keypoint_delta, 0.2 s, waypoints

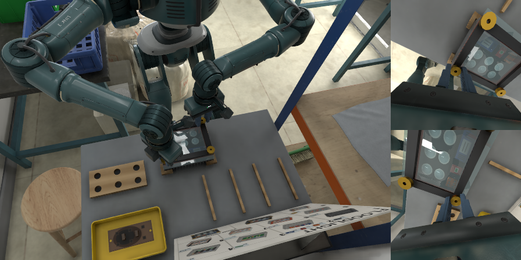R -73 661 284, 1 100 0, 75 -1 -66, 22. L 40 660 420, -1 100 0, -87 -1 -50, 23. Base. Camera 738, 2 86 50, 100 -3 0

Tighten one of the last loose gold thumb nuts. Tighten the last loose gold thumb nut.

R499500500523500490473500508 L501500502517500520481500479 B500500500
